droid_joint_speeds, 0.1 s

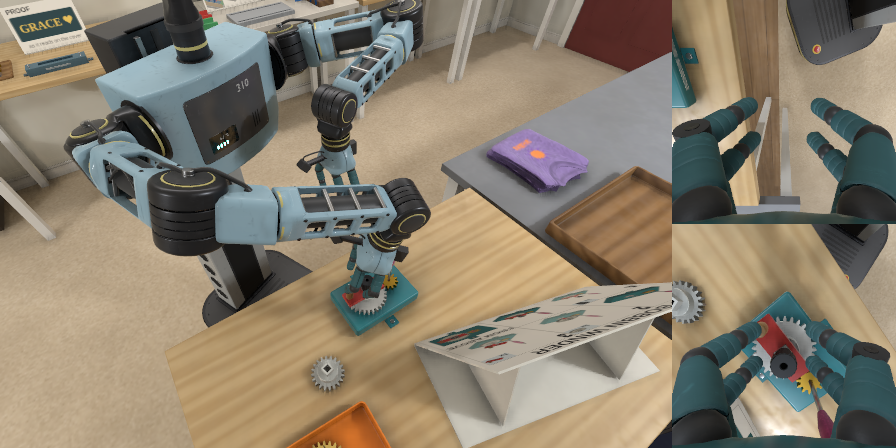R joints 102 11 -114 71 -65 89 115, 480 -72 922, -25 -15 -96, -49 87 -1, 38, tips 19 -28 131, 19 27 131, -19 29 131, -19 -29 131. L joints 104 39 -101 132 -83 81 -111, 319 85 955, 0 0 -100, -92 39 0, 46, tips 19 31 131, 19 -31 131, -19 -31 131, -19 31 131. Torso joints 680. Base. Camera 677 -405 1531, -39 53 -75, 82 57 -3

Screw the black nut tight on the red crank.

[0.11, 0.05, 0.05, 0.09, 0.05, 0.09, 0.03, 0.65, 0.000, 0.000, 0.000, 0.000, 0.000, 0.000, 0.000, 0.000, 0.000, 0.000, 0.000, 0.000, 0.00, 0.00, 0.00, 0.00, 0.00, 0.00, 0.00, 0.59, 0.000, 0.000, 0.000, 0.000, 0.000, 0.000, 0.000, 0.000, 0.000, 0.000, 0.000, 0.000, 0.000, 0.000, 0.000, 0.00]
